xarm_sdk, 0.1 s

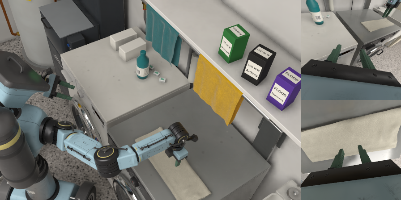R 50 -732 91, 0 0 -100, -70 -71 0, 44. L 270 -170 148, 17 -88 -45, -99 -15 -7, 58. Camera -727 -746 1422, 63 11 -77, 21 -98 3
right.set_servo_cartesian([49.5, -732.1, 90.8, 179.7, -0.1, -44.5])
right.set_gripper_position(337)
left.set_servo_cartesian([270.0, -169.7, 147.5, -171.2, -63.1, -89.1])
left.set_gripper_position(450)

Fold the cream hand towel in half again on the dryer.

right.set_servo_cartesian([66.5, -714.8, 87.1, 180.1, 0.1, -44.5])
right.set_gripper_position(348)
left.set_servo_cartesian([269.9, -170.0, 147.3, -171.2, -63.1, -89.1])
